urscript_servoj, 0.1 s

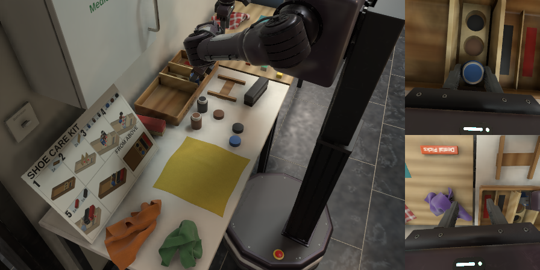R joints 100 53 -120 96 -67 3 121, 486 -305 952, 1 0 -100, -19 98 0, 55. L joints 62 -8 -101 54 -55 -42 -30, 519 -99 812, 42 4 -91, 10 -100 0, 43. Torso joints 821. Base. Camera -113 927 1781, 34 -58 -74, -87 -50 0
servoj([1.7478, 0.9288, -2.0981, 1.6760, -1.1715, 0.0550, 2.1129]) # right
rq_move(128) # right
servoj([1.0755, -0.1483, -1.7561, 0.9441, -0.9588, -0.7288, -0.5166]) # left
rq_move(155) # left
set_torso([0.821])
set_base([0.000, 0.000, 0.0000])

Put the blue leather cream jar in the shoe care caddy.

servoj([1.0754, -0.1488, -1.7555, 0.9433, -0.9605, -0.7284, -0.5168]) # left
rq_move(120) # left
set_base([0.000, 0.000, 0.0002])
